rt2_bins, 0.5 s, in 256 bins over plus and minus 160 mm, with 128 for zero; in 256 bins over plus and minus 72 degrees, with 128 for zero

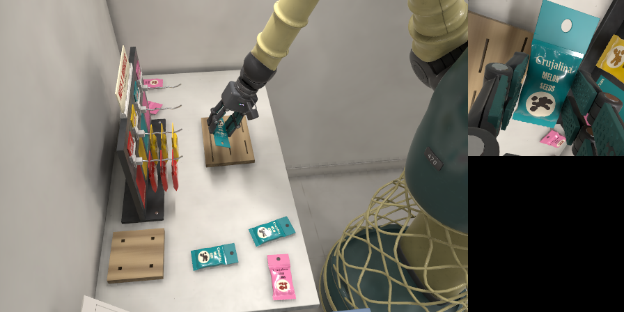R 642 -347 164, 45 -10 -89, 89 -4 45, 46. Base. Camera 836 440 951, -19 -63 -75, -96 28 0

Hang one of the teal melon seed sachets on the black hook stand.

0 135 101 147 159 107 78 155 128 128 128
